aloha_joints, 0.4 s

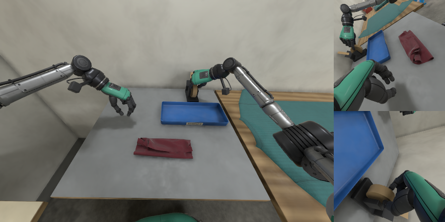R joints 68 39 -36 70 80 -63 -83, 712 -248 89, 58 -8 -81, 14 99 1, 8, tips 14 30 124, 15 62 125, 7 44 64, -10 41 57, -21 41 51. L joints 93 43 -81 81 116 -74 -55, 545 119 82, -9 0 -100, 1 100 0, 14, tips 15 -32 124, 23 -61 125, 6 -62 125, -10 -40 66, -22 -39 59. Torso joints 183. Base. Camera 178 -12 431, 71 -11 -69, -12 -99 3
[1.628, 0.753, -1.412, 1.419, 2.031, -1.295, -0.962, 0.15, 0.015, -0.032, 0.124, 0.023, -0.061, 0.125, 0.006, -0.062, 0.125, -0.010, -0.040, 0.066, -0.022, -0.039, 0.059, 1.180, 0.673, -0.636, 1.224, 1.389, -1.107, -1.448, 0.09, 0.014, 0.030, 0.124, 0.015, 0.062, 0.125, 0.007, 0.044, 0.064, -0.010, 0.041, 0.057, -0.021, 0.041, 0.051, 0.183, 0.000, 0.000, 0.000]

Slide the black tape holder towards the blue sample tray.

[1.630, 0.757, -1.411, 1.426, 2.031, -1.295, -0.958, 0.15, 0.015, -0.032, 0.124, 0.023, -0.062, 0.125, 0.006, -0.062, 0.125, -0.010, -0.041, 0.066, -0.021, -0.039, 0.059, 1.160, 0.725, -0.659, 1.307, 1.410, -1.092, -1.401, 0.00, 0.019, 0.063, 0.110, 0.021, 0.031, 0.109, 0.007, 0.046, 0.062, -0.011, 0.042, 0.057, -0.021, 0.042, 0.051, 0.182, 0.000, 0.000, 0.000]
